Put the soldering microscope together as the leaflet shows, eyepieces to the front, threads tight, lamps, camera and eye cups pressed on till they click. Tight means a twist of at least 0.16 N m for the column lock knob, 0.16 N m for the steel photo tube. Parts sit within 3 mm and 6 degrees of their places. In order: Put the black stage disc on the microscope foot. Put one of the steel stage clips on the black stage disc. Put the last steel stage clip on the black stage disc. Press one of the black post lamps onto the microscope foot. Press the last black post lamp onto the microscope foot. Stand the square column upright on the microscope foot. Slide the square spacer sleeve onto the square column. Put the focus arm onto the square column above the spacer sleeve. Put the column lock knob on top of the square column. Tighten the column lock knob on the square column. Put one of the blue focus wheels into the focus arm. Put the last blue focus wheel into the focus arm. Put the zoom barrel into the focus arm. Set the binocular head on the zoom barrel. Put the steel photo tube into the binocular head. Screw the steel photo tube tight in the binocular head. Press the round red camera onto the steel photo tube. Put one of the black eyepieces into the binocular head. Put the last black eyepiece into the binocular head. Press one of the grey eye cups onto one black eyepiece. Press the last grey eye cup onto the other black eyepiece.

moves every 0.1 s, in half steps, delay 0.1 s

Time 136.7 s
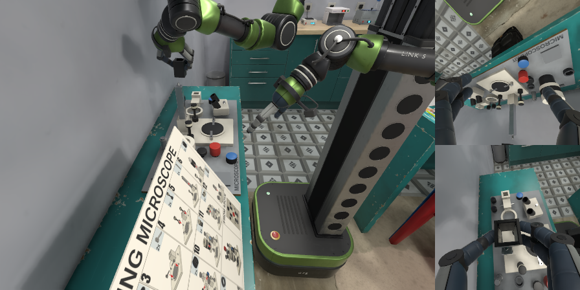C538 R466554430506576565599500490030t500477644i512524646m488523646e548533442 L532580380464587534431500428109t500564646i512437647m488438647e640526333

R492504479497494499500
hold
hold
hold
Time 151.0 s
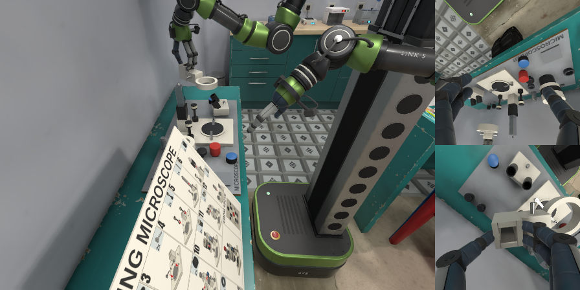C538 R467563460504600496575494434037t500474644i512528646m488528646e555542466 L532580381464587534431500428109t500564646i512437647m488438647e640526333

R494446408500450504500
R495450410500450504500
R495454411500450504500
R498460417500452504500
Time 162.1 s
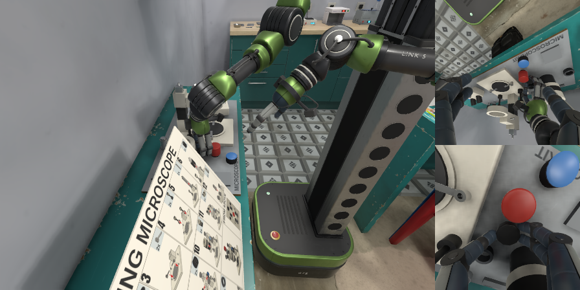C538 R483616391500600500544500410031t500476646i512523647m488523647e549528431 L532580380464587534431500428109t500564646i512437647m488438647e640526333

Rt500511496
R502492499t500512496i500490497m500490497
R502482499t500511497
R504464500500496500500i500489497
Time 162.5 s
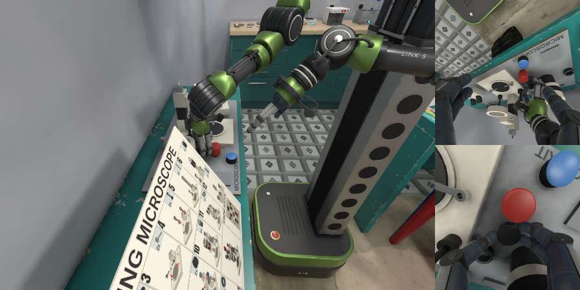C538 R483616391500600500544500410029t500477644i512523646m488523646e549528431 L532580380464587534431500428109t500564646i512437647m488438647e640526333

R506440499500488500500
R503416505500476500500
R496396515500466500500
R486384531499456498500
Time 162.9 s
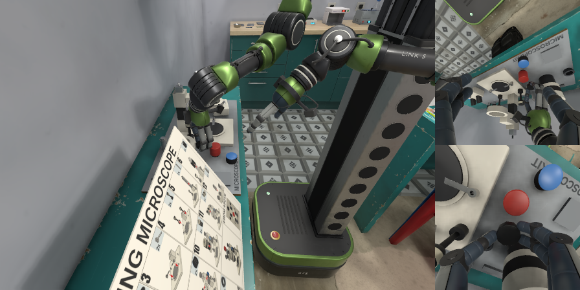C538 R483606390500600500551500414029t500477645i512523646m488523646e552531434 L532580380464587534431500428109t500564646i512437647m488438647e640526333

R474382548499452498500
R461386563498450496500
R453390573498450496500
R448394578499448498500
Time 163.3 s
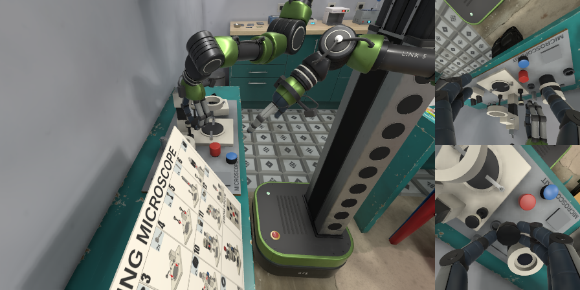C538 R479588397502600499571498430029t500477645i512523646m488523646e556537441 L532580380464587534431500428109t500564646i512437647m488438647e640526333

R450400581500448500500
R455402581498448501500
R462404582499450503500
R467412580499450503500
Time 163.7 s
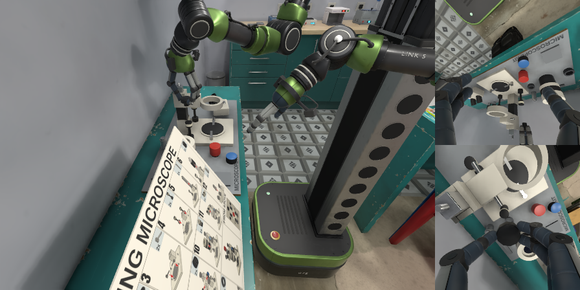C538 R471572410503600499588497453029t500477645i512523646m488523646e555538447 L532580380464587534431500428109t500564646i512437647m488438647e640526333

R471422578500452504500
R474436570500456504500
R478454561500460504500
R484472550502466504500
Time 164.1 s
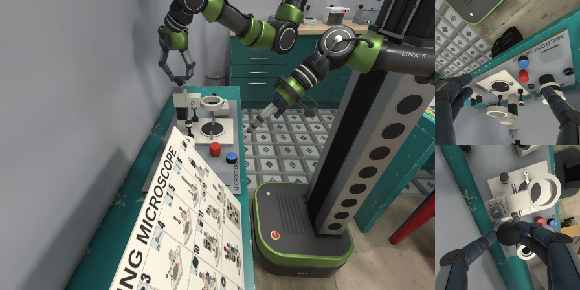C538 R466561421501600499597499476029t500477645i512523646m488523646e553539453 L532580381464587534431500428109t500564646i512437647m488438647e640526333

R489486538502472504500
R493496528501480502500
R497502517501486502500
R499502512
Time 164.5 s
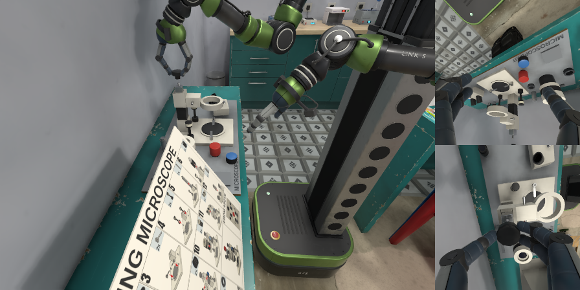C538 R464558427500600500600500491029t500477645i512523646m488523646e553540456 L532580381464587534431500428109t500564646i512437647m488438647e640526333

R501502506500496500500
hold
hold
hold
R503504501
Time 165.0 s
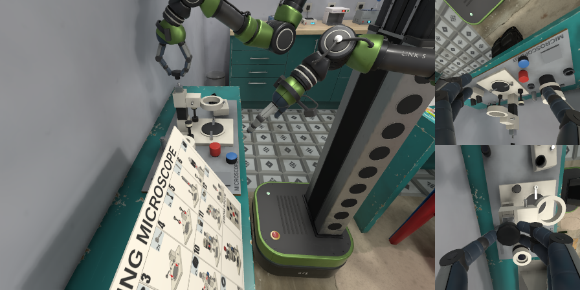C538 R464559428500600500600500494029t500477645i512523646m488523646e553540457 L532580381464587534431500428109t500564646i512437647m488438647e640526333

R503508501
R503512501499500498500
R502514499
R502516499
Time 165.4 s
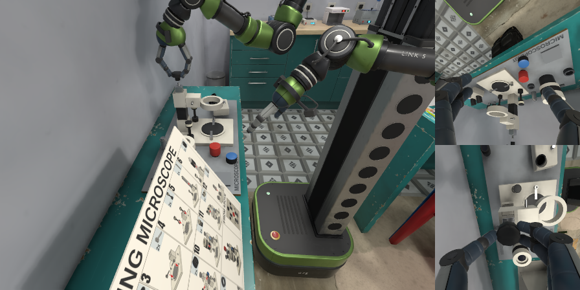C538 R464560428500600500600500494029t500477645i512523646m488523646e553540457 L532580381464587534431500428109t500564646i512437647m488438647e640526333

R503516501
R501516502
R502516504
R502516504
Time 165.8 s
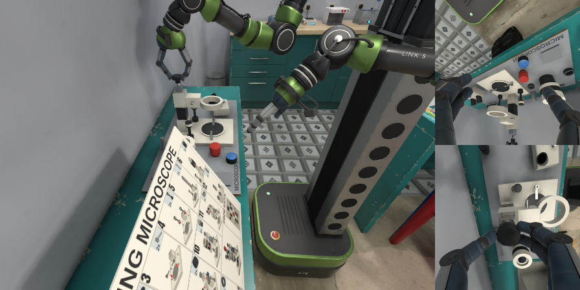C538 R463563428501600500600499494029t500477645i512522646m488523646e554541457 L532580381464587534431500428109t500564646i512437647m488438647e640526333

R504518503500504500500
R504518503500532500500
R504518505499564498500
R504518505499590498500
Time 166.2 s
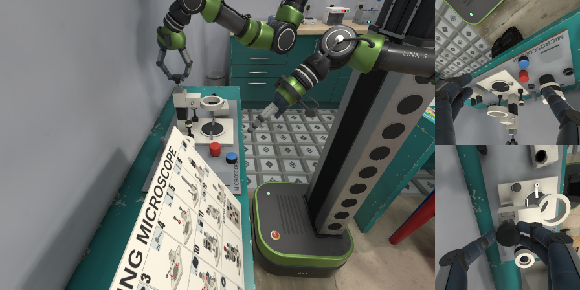C538 R463563428500600499599500486029t500476645i512522645m488522645e554541457 L533580380464587534431500428109t500564646i512437647m488438647e640526333

R502510504502602499500
R502506504502606499500
R504504503502608499500
R504504503502610499500
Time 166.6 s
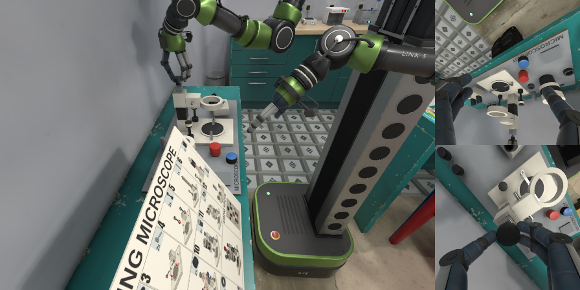C538 R464564428501600499578499438029t500477644i512522646m488523646e551538454 L533580380464587534431500428109t500564646i512437647m488438647e640526333

R504504503502604499500
R502504504502576499500
R502504504502546499500
R502504504502520499500
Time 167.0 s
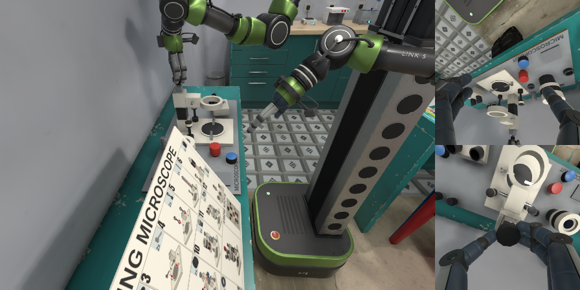C538 R464564428500600499538499408029t500477644i512522646m488523646e545534450 L532580380464587534431500428109t500564646i512437647m488438647e640526333

hold
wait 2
R502500504t500509498i500493498m500493499
R502498504t500503500i500497500m500498500
Rt500499500i500501500m500501500
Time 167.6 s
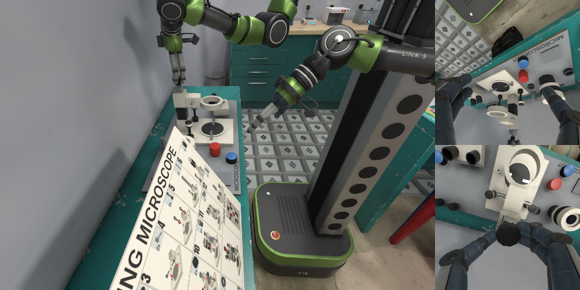C538 R464564428500600500533499406030t500476645i512523646m488523646e544533449 L532580380464587534431500428109t500564646i512437647m488438647e640526333

R502498504500494500500t500498500i500502500m500502500
R503498501500466500500t500497500i500503500m500503500
R503498501500434500500t500496500i500504500m500504500
R503498501498408501500t500488500i500514500m500513500
R504498503498396501500t500480500i500521500m500520500
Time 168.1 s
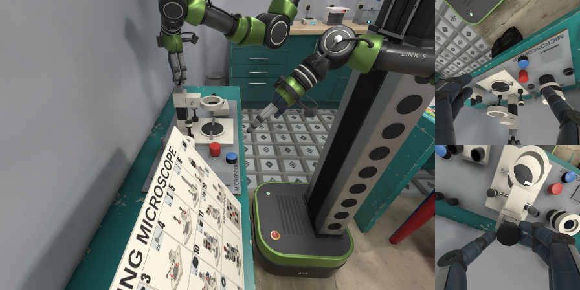C538 R464564428501600499546499411036t500473645i512526646m488527646e545534450 L532580380464587534431500428109t500564646i512437647m488438647e640526333

R504498503499390503500t500474500i500525500m500525500
R502500504499390503500t500472500i500526500m500527500
R502500504499390503500t500481500
R502500504499394503500
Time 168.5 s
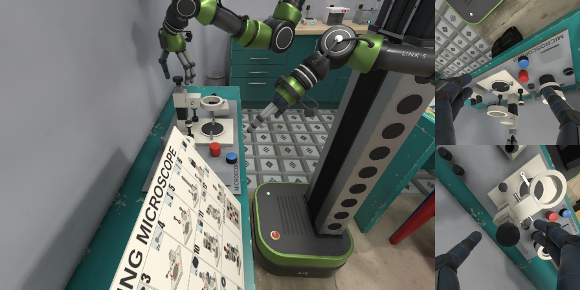C538 R464564428502600499587498451089t500446645i512552647m488553647e552539454 L532580381464587534431500428109t500564646i512437647m488438647e640526333

R510498502499422503500
R521498501i500502500
R535498499499482503500
R545498496499494503500
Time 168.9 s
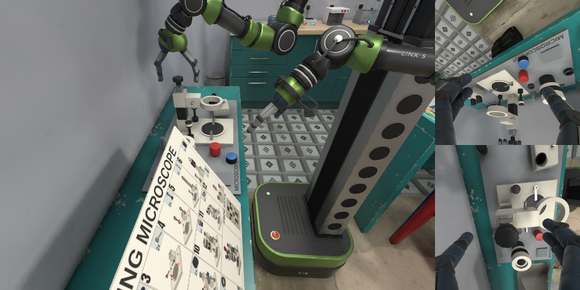C538 R465564428501600500600499496109t500436645i512562647m488563647e556542458 L532580381464587534431500428109t500564646i512437647m488438647e640526333

R547498496
R543498497
R539498499
R537498502
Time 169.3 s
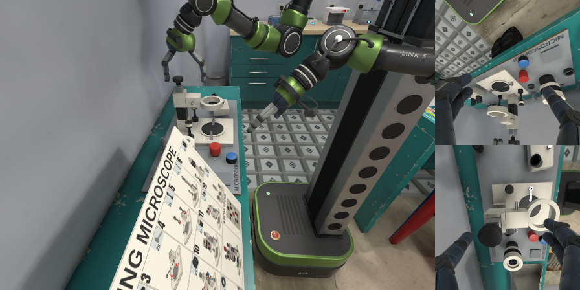C538 R471564427500600500600500499110t500436645i512563647m488563647e561544459 L532580381464587534431500428109t500564646i512437647m488438647e640526333

R528500509
R521500517
R517500523
R521500525t500507502
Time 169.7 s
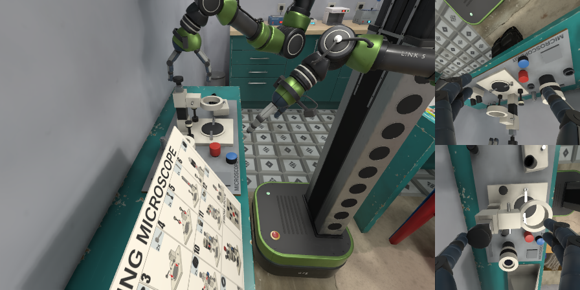C538 R475564428500600500600500499116t500430644i512563647m488563647e565545461 L532580380464587534431500428109t500564646i512437647m488438647e640526333

R525500526t500509503
R532500520t500511503
R534500510t500513504
R535500499t500514504
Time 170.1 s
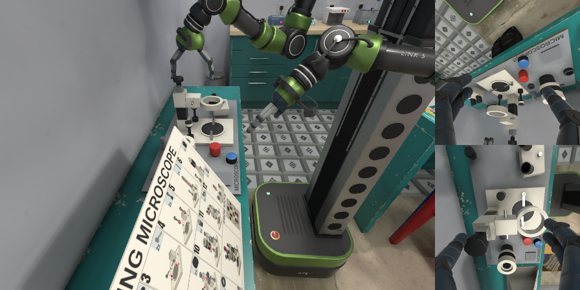C538 R478564432500600500600500498117t500429644i512563647m488563647e567546463 L532580381464587534431500428109t500564646i512437647m488438647e640526333

R533500486t500513503
R529500477t500511502
R523502469
R517502465t500502501
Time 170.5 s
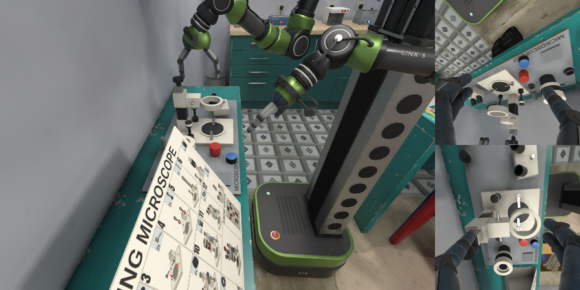C538 R483564432499600500600501497105t500441647i512563647m488563647e571547463 L533580381464587534431500428109t500564646i512437647m488438647e640526333

R506502466t500498500
R497500470t500496499
R490500474t500494499
R483498477t500493498
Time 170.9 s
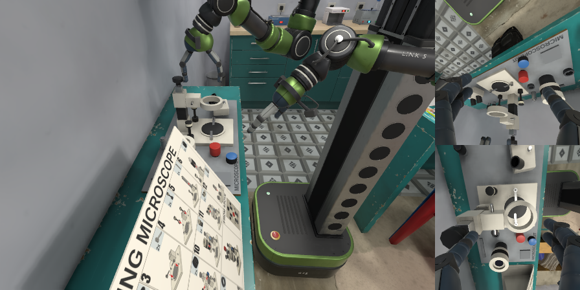C538 R485565426500600500600500498101t500445647i512563647m488563647e571547462 L532580380464587534431500428109t500564646i512437647m488438647e640526333

R475498481t500490498
R469500486t500488497
R465500497t500485497
R465500506501500502500t500483496
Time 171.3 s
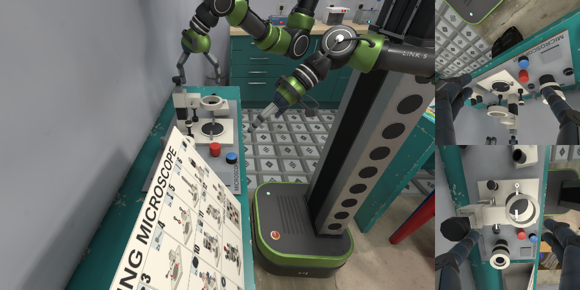C538 R482565423500600500600500499100t500446647i512563647m488563647e568546460 L533580380464587534431500428109t500564646i512437647m488438647e640526333

R469500519t500483496
R476498529t500485496
R483498535t500490497
R492496535
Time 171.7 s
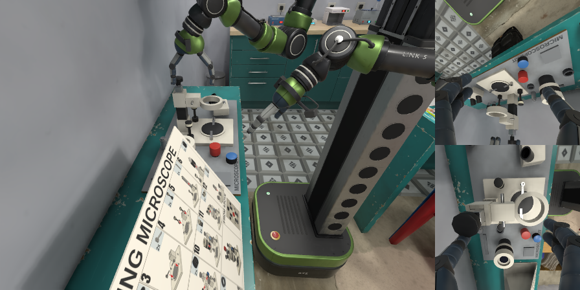C538 R477565423501600500600499500116t500430644i512563647m488563647e565545459 L532580380464587534431500428109t500564646i512437647m488438647e640526333

R499498531t500501500
R505498529t500504501
R510498526t500506502
R514500524t500507502
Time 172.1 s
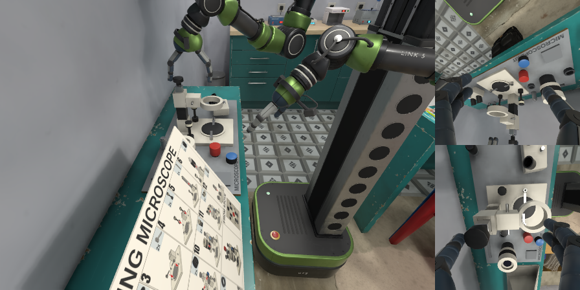C538 R476565429500600500600500499120t500426642i512563647m488563647e565545461 L532580381464587534431500428109t500564646i512437647m488438647e640526333

R513500518t500509503
Rt500511503
Rt500512504
R508500503t500513504
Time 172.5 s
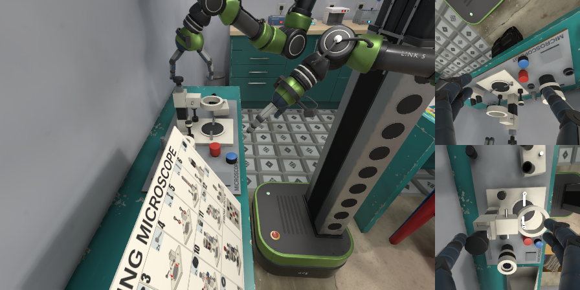C538 R477565431499600500600501499118t500428643i512563647m488563647e567546462 L532580381464587534431500428109t500564646i512437647m488438647e640526333

Rt500513504
Rt500513503
Rt500513503
Rt500513503
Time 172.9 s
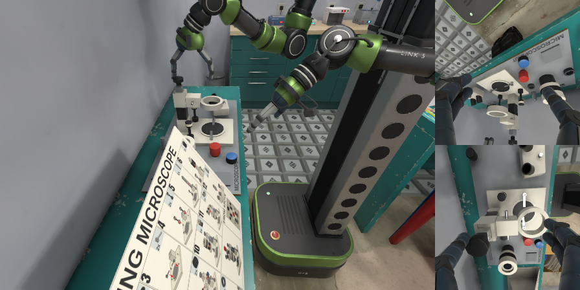C538 R477564432499600500600501498114t500432645i512563647m488563647e567546462 L532580381464587534431500428109t500564646i512437647m488438647e640526333

R510502497
R518502500t500513502
R527502500
R533502495
